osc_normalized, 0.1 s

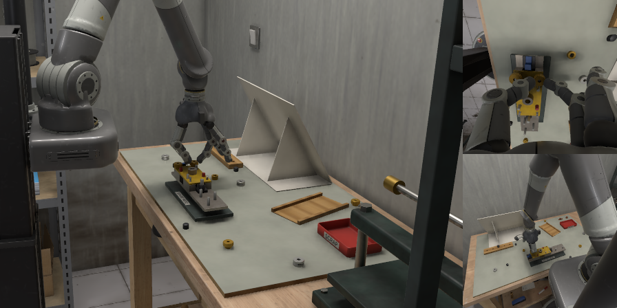R 408 212 109, 0 1 -100, 99 14 0, 15, tips 0 -21 174, 30 102 174, 0 17 176, -30 96 175. Base. Camera 55 -1498 707, 25 91 -32, 97 -25 3

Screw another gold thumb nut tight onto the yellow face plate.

[0.002, 0.000, 0.000, -0.002, 0.005, -0.230, 1.00, 0.000, 0.000, 0.000, 0.000, 0.013, -0.011, 0.000, 0.000, 0.000, 0.000, 0.027, -0.015, 0.000, 0.000, 0.000]
